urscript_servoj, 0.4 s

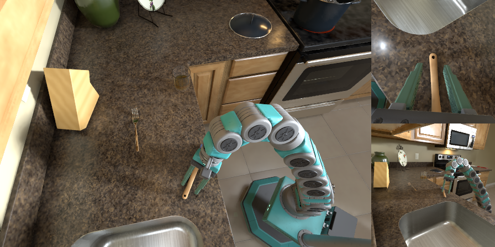R joints -30 10 6 3 22 38 120, 532 335 951, 8 56 -82, 99 6 13, 40. Torso joints 215. Camera 472 427 1575, 29 -39 -87, -82 -57 -2
servoj([-0.5278, 0.1781, 0.1005, 0.0594, 0.3767, 0.6676, 2.0881])
rq_move(126)
set_torso([0.215])

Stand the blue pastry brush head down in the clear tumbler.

servoj([-0.5513, 0.1858, 0.1264, 0.0661, 0.4124, 0.6601, 2.0970])
